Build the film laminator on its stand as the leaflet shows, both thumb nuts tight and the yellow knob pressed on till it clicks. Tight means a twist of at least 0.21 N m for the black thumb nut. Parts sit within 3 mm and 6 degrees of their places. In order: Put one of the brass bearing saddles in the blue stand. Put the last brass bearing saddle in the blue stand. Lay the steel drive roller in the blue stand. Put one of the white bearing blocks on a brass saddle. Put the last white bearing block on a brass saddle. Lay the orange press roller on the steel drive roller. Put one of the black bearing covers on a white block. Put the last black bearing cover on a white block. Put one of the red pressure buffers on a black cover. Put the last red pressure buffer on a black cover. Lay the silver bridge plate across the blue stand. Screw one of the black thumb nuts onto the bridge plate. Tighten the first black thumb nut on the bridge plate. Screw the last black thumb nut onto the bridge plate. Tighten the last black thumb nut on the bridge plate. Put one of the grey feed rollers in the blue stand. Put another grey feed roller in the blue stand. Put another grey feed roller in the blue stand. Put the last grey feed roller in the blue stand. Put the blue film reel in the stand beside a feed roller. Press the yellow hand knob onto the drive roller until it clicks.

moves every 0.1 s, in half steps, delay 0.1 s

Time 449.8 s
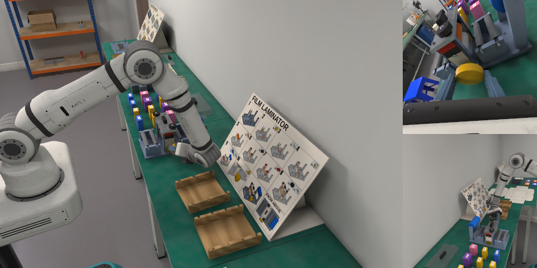C533 R471683511449543574583548529052e461576459

R487502502
hold
hold
R500500500
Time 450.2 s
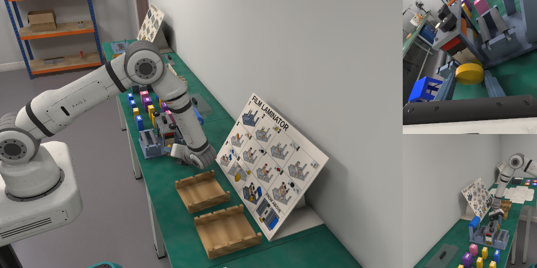C533 R468684512447543573581550530052e461576460

R500502503
R499502504501500501500
R497502509
R497502509
R496500510
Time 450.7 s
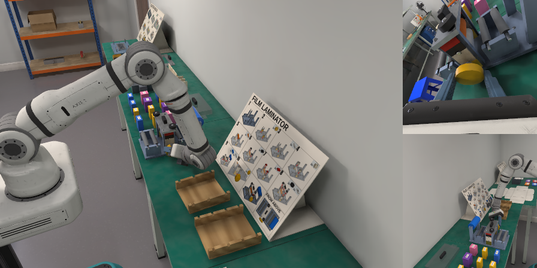C533 R468685513447542574581550530052e462577461

R496500510
R495500511
R495500511
R493502516
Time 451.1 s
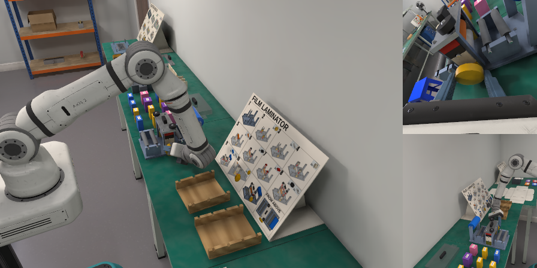C533 R467685514447542574581550530052e461577462

R495502511
R496502507
R497502506
R497502506
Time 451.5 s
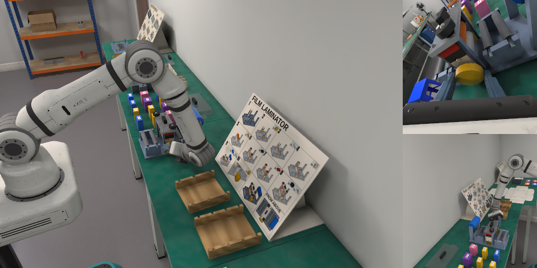C533 R466685516447542574581550530052e461577463

hold
hold
R499502501
R499502499
R501502496
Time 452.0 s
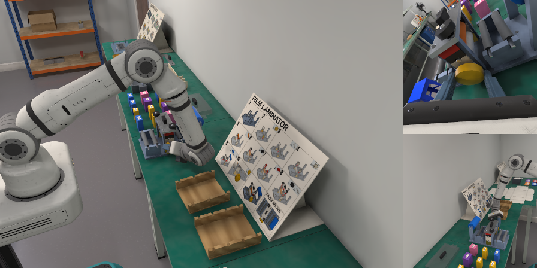C533 R466685516447542574581550530052e461577464

R500502494
hold
hold
hold
R500500500500500500500
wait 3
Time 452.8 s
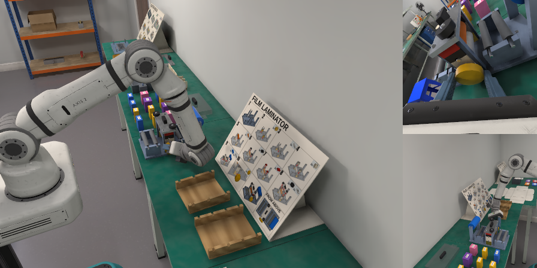C533 R466685516447542574581550530052e461576463

hold
hold
hold
hold
R500500500500500500515
R500500500500500500514
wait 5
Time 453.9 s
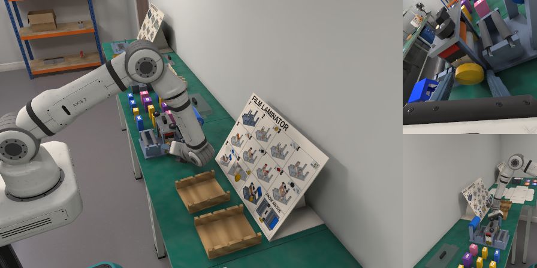C533 R466685516447542574581550530066e461576463

hold
R501498496
R510494484
R519486468
R533474451
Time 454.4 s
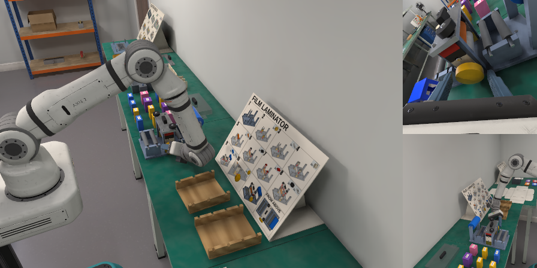C533 R467684515447542574581550530066e461576462

R542464438
R548460430
R549460428
R542464438
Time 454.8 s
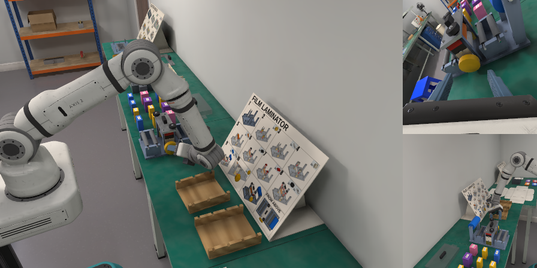C533 R475678503447542574581550530066e461573453

R533470451
R520480467
R514488480
R507494490
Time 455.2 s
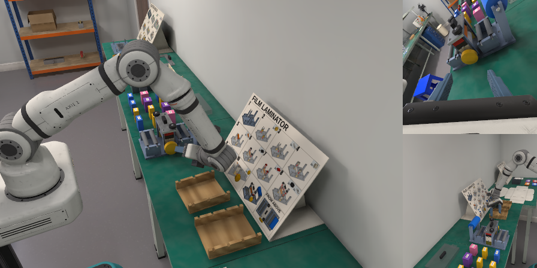C533 R482672493447542574581550530066e461571446

hold
hold
hold
hold
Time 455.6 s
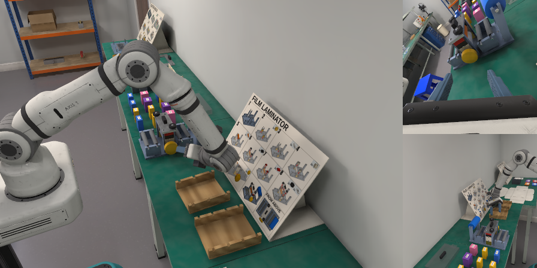C533 R483671492447542574581550530066e461571445

hold
hold
hold
hold
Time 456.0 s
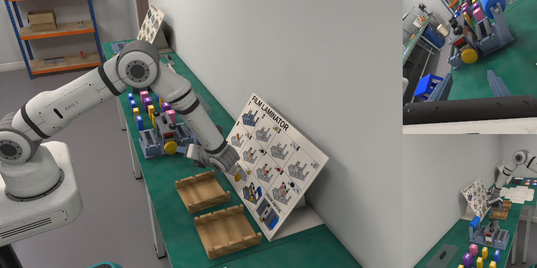C533 R483671492447542574581550530066e461571445

hold
hold
hold
hold
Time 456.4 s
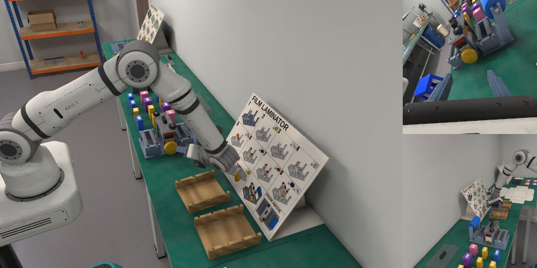C533 R483671492447542574581550530066e461571445

done
